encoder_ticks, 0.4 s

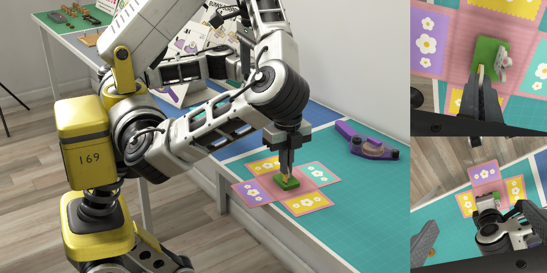R joints 130 36 -78 100 -48 115 -103, 313 -135 323, 0 0 -100, 0 100 0, 110. L joints 95 -8 -89 74 95 -92 -3, 398 -124 60, 0 0 -100, 100 7 0, 3. Torso joints 339. Base. Camera -92 -1053 713, 26 84 -47, 95 -32 -5
3523,2455,1158,3183,1496,3359,879,110,3130,1953,1036,2891,3125,1005,2012,3,339,0,0,2048

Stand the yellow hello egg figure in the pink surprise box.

3523,2455,1158,3183,1496,3359,879,110,3127,1953,1034,2891,3123,1007,2012,4,339,0,0,2048
